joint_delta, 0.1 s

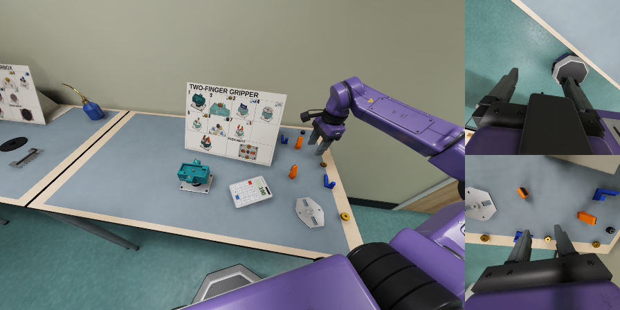R joints 154 78 34 104 64 115 -100, 448 -436 932, 0 1 -100, 99 -13 0, 46. L joints 171 78 38 95 -4 -159 84, 399 480 1075, 0 0 -100, 0 -100 0, 94. Torso joints 638. Base. Head -15 48. Camera 126 -21 1352, 65 -17 -74, -26 -97 0

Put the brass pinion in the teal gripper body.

R507562467474436498490500 L499501500501498500500500 B500500500
